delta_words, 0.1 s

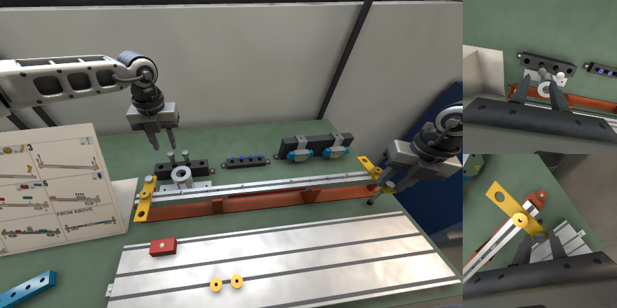R 421 393 271, 0 100 1, 92 0 -39, 33. L -192 350 378, 0 100 0, 99 0 12, 38. Base. Head -7 46. Camera 505, 0 72 70, 100 0 0

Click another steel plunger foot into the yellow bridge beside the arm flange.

R right 0 L right 3 down 11 away 9 tipaway 0 B500500500
